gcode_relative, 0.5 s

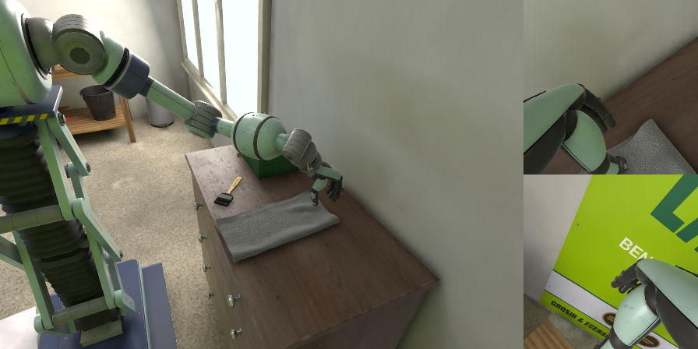R 446 86 506, 0 0 -100, 100 0 0, 96, tips 15 -12 123, 21 106 124, 4 106 125, -13 107 122. L 314 759 53, -2 0 -100, 2 -100 0, 43, tips 15 -18 125, 21 -76 125, 4 -76 125, -12 -77 121. Camera 861 319 609, -75 33 -57, 39 92 2

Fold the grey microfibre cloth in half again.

T2 G91 G1 X1.3 Y0.9 Z-6.9 A-0.1 B0.0 C0.4 S42.7
